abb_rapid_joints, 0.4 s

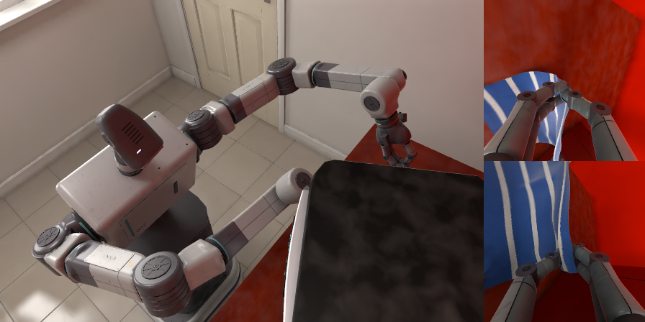R joints 123 -12 -103 81 49 -54 102, 657 336 1011, 70 47 -53, 60 0 80, 0, tips 0 -5 146, 12 3 147, -12 5 147. L joints 127 82 -89 85 -91 79 4, 657 536 1025, 53 0 -85, 85 0 53, 0, tips 0 3 146, 12 -4 146, -12 -4 147. Torso joints 127. Camera 763 -191 1868, -46 42 -78, 75 65 -9
T_ROB_R: MoveAbsJ [123.5,-12.5,-102.9,80.7,49.2,-53.7,102.5], vmax, fine, tool0;
T_ROB_R: g_MoveTo 0.0;
T_ROB_R: Set_thumb [0.0,-5.4,146.2];
T_ROB_R: Set_index [11.5,2.7,147.4];
T_ROB_R: Set_middle [-11.5,4.6,146.9];
T_ROB_L: MoveAbsJ [126.7,81.6,-89.2,85.4,-91.2,78.7,3.6], vmax, fine, tool0;
T_ROB_L: g_MoveTo 0.0;
T_ROB_L: Set_thumb [0.0,2.7,145.6];
T_ROB_L: Set_index [11.5,-4.2,146.4];
T_ROB_L: Set_middle [-11.5,-4.4,147.3];
Set_torso [127.1];

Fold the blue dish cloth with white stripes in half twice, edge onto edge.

T_ROB_R: MoveAbsJ [124.2,-10.8,-100.9,84.7,56.5,-57.7,98.7], vmax, fine, tool0;
T_ROB_R: Set_thumb [0.0,23.2,127.7];
T_ROB_R: Set_index [11.5,-19.5,134.7];
T_ROB_R: Set_middle [-11.5,-17.3,134.7];
T_ROB_L: MoveAbsJ [126.1,88.2,-88.2,96.8,-94.3,79.7,12.6], vmax, fine, tool0;
T_ROB_L: Set_thumb [0.0,-23.9,128.7];
T_ROB_L: Set_index [11.5,17.0,134.9];
T_ROB_L: Set_middle [-11.5,18.1,134.3];
